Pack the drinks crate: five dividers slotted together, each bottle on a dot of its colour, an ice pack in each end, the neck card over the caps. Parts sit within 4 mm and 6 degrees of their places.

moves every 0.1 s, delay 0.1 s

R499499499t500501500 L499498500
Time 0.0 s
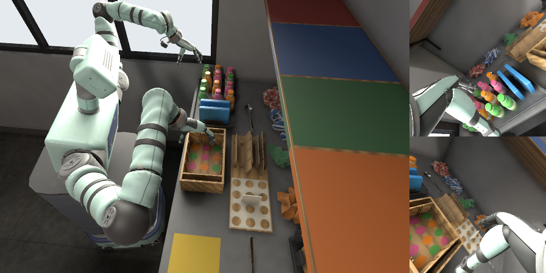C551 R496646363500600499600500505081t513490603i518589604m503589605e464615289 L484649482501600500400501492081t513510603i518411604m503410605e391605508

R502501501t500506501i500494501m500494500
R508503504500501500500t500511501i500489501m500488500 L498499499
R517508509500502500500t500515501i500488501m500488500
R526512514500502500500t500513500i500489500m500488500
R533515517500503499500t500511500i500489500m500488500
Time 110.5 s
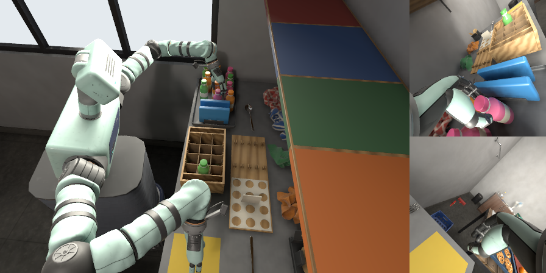C551 R498677281498599487491487401011t513527605i518551605m503552605e444615267 L519685476501600499434501575042t513488604i518433605m503433605e436651515

Lt500495500i500505500m500505500
hold
Lt500495500i500505500
Lt500496500i500505500m500505500
Lt500496500i500504500m500504500
Li500505500m500505500
Lt500496500i500505500m500505500
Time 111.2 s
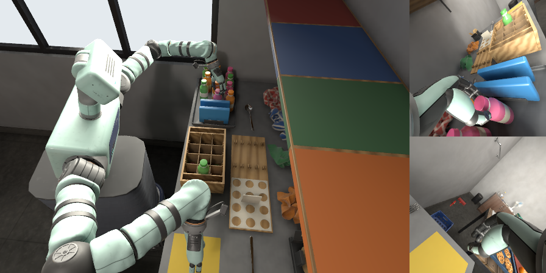C551 R498677281498599487491487401011t513527605i518551605m503552605e444615267 L519685476500600499434501575029t513482604i518440605m503440605e436651515

Lt500496500i500505500m500504500
Lt500501500i500499500m500505500
Lt500497499i500503499m500501499
Lt501489497i500507498m500502499
Lt501482495i500511497m501503498
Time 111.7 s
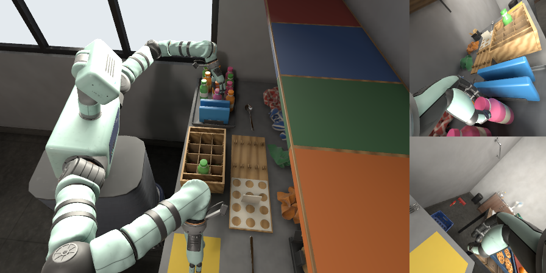C551 R498677281498599487491487401011t513527605i518551605m503552605e444615267 L519685476501600499434501575025t513482605i518443605m503445605e436651515

Lt501486497i500508498
Li499509498
Lm500505499
hold
Li499510497
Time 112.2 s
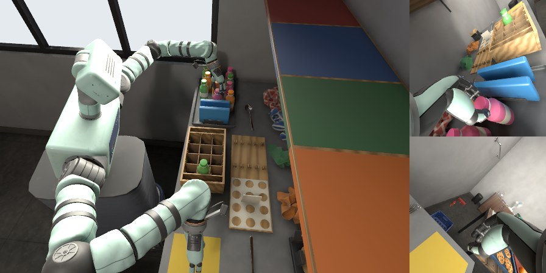C551 R498677282498599487491486401011t513527605i518551605m503552605e444615267 L519685476500600499434501575022t513479604i518444605m504444605e436651515

L499497500t501486496m500505498
L498494500
L498487500t501485496
L498478499i500510497
L498470499t501484496
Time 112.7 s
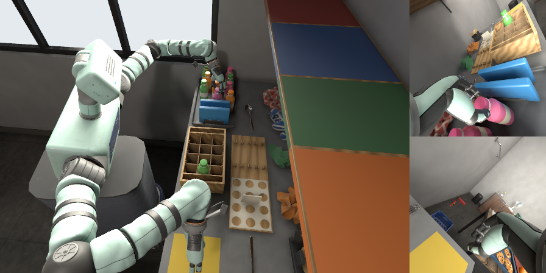C551 R498677282498599487491486401011t513527605i518551605m503552605e444615267 L519683477501600499434501575022t513479604i518444605m503445605e436650515

L499462499t501482495i499512496m501505498
L499458499i499512496
L499457499
L499458497m500506498
L499462494
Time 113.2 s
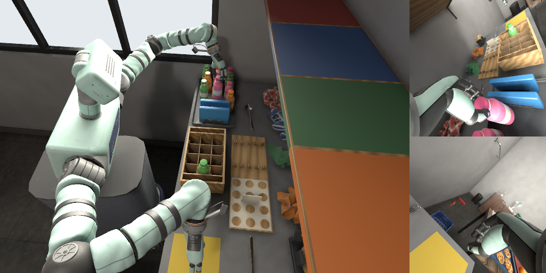C551 R498677282498599487491486401011t513527605i518551605m503552605e444615267 L519663476501600499434501575022t513479604i518444605m504445605e439643513

L498469486
L498479474
L497488462
L496495454
L496499450
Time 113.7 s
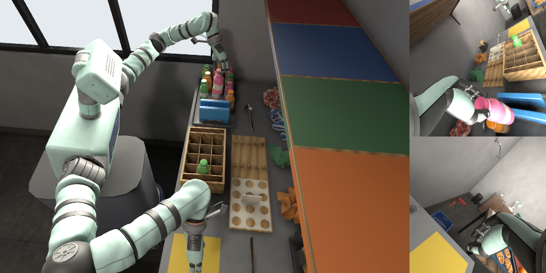C551 R498677282498599486491486401011t513527605i518551605m503552605e444615267 L518650465500600499434501575022t513479604i518445605m503445605e445638508

L497499451
L497499452
L498499451
L498498450
L496497450
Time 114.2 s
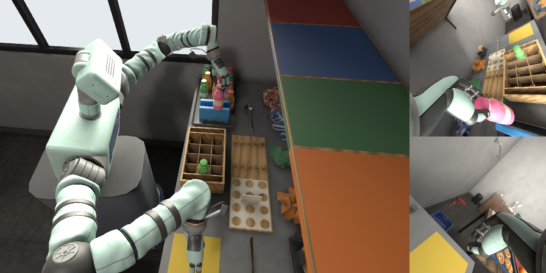C551 R498677281498599487491486401011t513527605i518551605m503552605e444615267 L518650437500600500434500575022t513479604i518445605m503445605e456638500

L495498450
L497498451
L497498452
L495498452
L494499452
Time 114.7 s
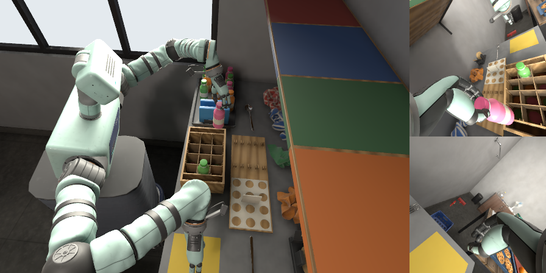C551 R498677281498599487491486401011t513527605i518551605m503552605e444615267 L517650407500600500434500575022t513479604i518445605m503445605e470634482

L495499450
L497498450
L497498451
L497499455
L497501460
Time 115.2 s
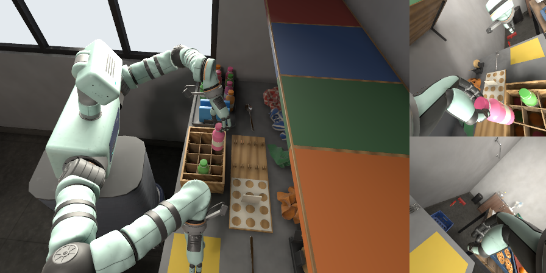C551 R498677281498599487491487401011t513527605i518551605m503552605e444615267 L516650381500600500434500575022t513479604i518445605m503445605e477630464

L497507470
L498513483
L498518494
L498521500
L498518501
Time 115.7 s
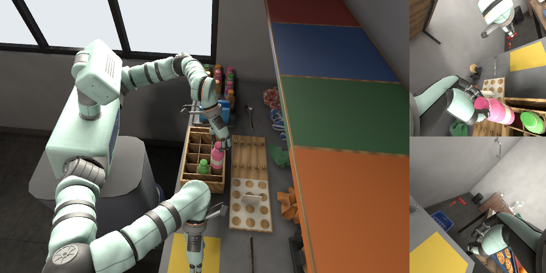C551 R498677281498599487491487401011t513527605i518551605m503552605e444615267 L515656367500600500434501575022t513479604i518445605m503445605e480632453

L498512501
L498506501
hold
hold
hold
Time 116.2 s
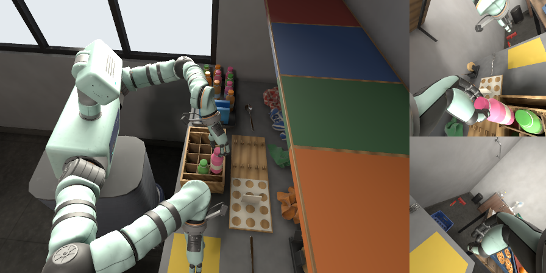C551 R498677281498599487491487401011t513527605i518551605m503552605e443615267 L515663367501600499434501575022t513479604i518445605m503445605e480636454

hold
hold
L499498502
hold
hold
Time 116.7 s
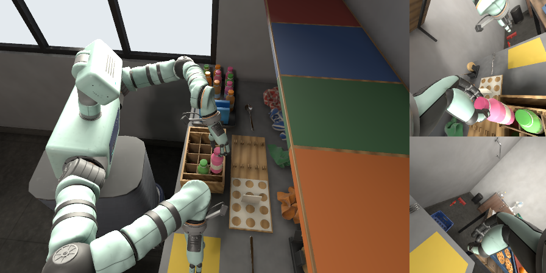C551 R498677281498599487491487401011t513527605i518551605m503552605e444615267 L515663367500600499434501575022t513479604i518445605m503445605e480636454

hold
L499499502
L499500502
L499501501501501500500
L500502501
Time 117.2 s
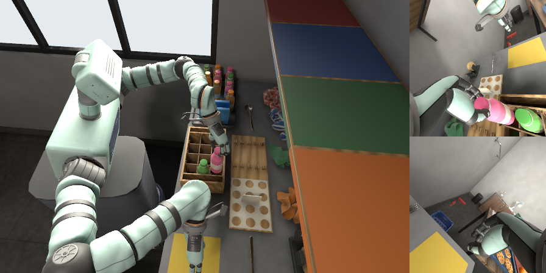C551 R498677281498599487491487401011t513527605i518551605m503552605e444615267 L515664367501600499434501575022t513479604i518445605m503445605e480637455

L499504501
L499507501
L499508501
L499509501
L499511501
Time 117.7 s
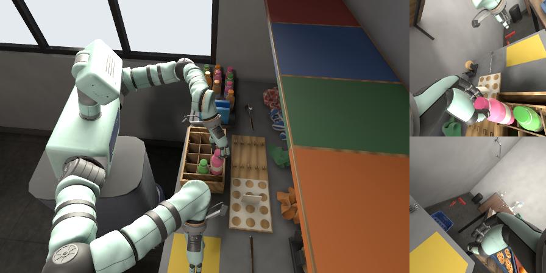C551 R498677281498599487491487401011t513527605i518551605m503552605e444615267 L515668367500600500434500575021t513479604i518445605m503445605e481639455

L498513502
L498514502
L498516502
L498516501
L498516500
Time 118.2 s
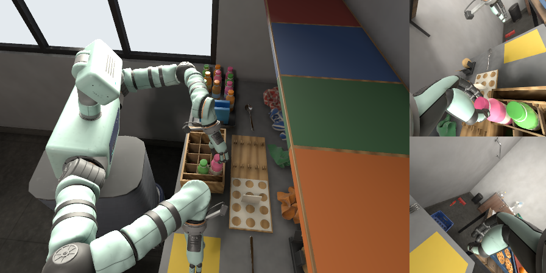C551 R498677281498599487491487401011t513527605i518551605m503552605e444615267 L515676368500600500434500575021t513479604i518445605m503445605e481644456

L498513500
L498510501
L499506501
L500502501
L499500501
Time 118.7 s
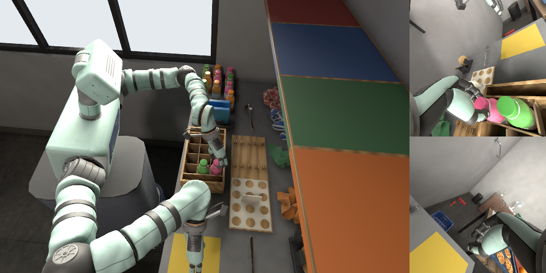C551 R498677281498599487491487401011t513527605i518551605m503552605e443615267 L515684367500600500434500575021t513479604i518445605m503445605e481649456

hold
L499499501
hold
Lt502487497i499508498m501505498
Lt501495499i500503499m500502499
Lt500501500i500499500m500499500
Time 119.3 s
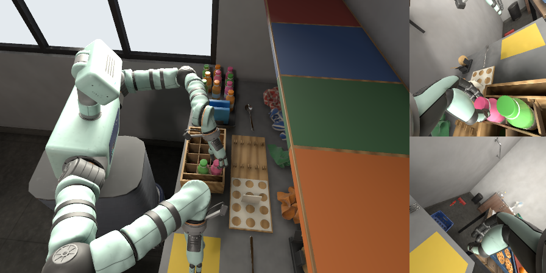C551 R498677281498599487491487401011t513527605i518551605m503552605e444615267 L515684367500600500434500575022t513479604i518445605m503445605e481649456

Lt499501500i500499500m500498500
Lt499502500i500498500m500498500
L499499501t500502500i500498500m500497500
Lt500505500i500494500m500493500
Lt500508500i500492500m500491500
Lt500506500
hold
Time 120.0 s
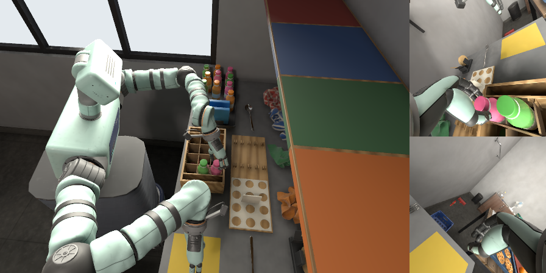C551 R498677281498599487491487401011t513527605i518551605m503552605e444615267 L515685367500600500434500575034t513485604i518438605m503437605e481649456

hold
hold
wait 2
L499494501
L499488501
L499480502
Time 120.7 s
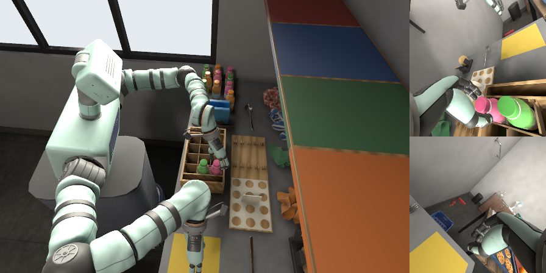C551 R498677281498599487491487401011t513527605i518551605m503552605e444615267 L515683367500600500434500575042t513488604i518434605m503433605e481649456

L499474505
L501476514
L503482526
L506490539
L509496548
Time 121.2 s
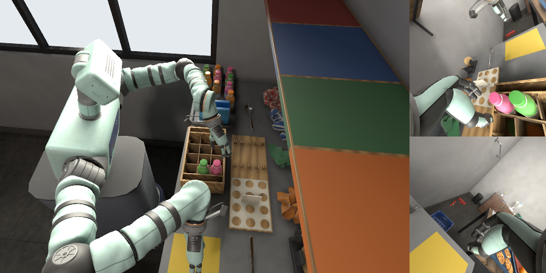C551 R498677281498599487491487401011t513527605i518551605m503552605e444615267 L516673376501600500434501575042t513488604i518434605m503433605e480643461

L509499552
L508499553
L509499552500499500500
L511499553
L511499554
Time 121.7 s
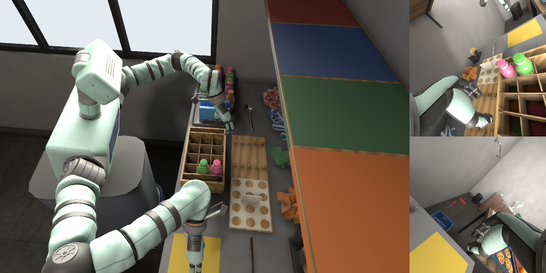C551 R498677281498599487491487401011t513527605i518551605m503552605e443615267 L522673404501600499434501575042t513488604i518434605m503433605e472646482

L511499553
L510498553
L510498554
L510498553
L510498552
